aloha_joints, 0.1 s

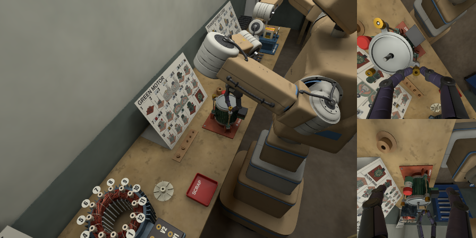R joints 107 45 -112 131 -42 2 1, 312 -117 181, 5 54 -84, -100 9 0, 126, tips 0 -75 146, 0 74 147. L joints 117 10 -105 125 -67 16 169, 278 109 190, 0 0 -100, -82 58 0, 13, tips 0 15 146, 0 -15 147. Torso joints 543. Base. Camera 124 745 862, 38 -54 -76, -87 -48 -9
[2.048, 0.177, -1.825, 2.178, -1.171, 0.275, 2.953, 0.10, 0.000, 0.015, 0.146, 0.000, -0.015, 0.147, 1.875, 0.787, -1.959, 2.287, -0.728, 0.041, 0.010, 1.00, 0.000, -0.075, 0.146, 0.000, 0.074, 0.147, 0.543, 0.000, 0.000, 0.000]

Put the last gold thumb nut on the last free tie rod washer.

[2.041, 0.176, -1.829, 2.181, -1.170, 0.264, 2.954, 0.00, 0.000, 0.010, 0.145, 0.000, -0.010, 0.145, 1.875, 0.787, -1.959, 2.287, -0.728, 0.041, 0.010, 1.00, 0.000, -0.075, 0.146, 0.000, 0.074, 0.147, 0.543, 0.000, 0.000, 0.000]
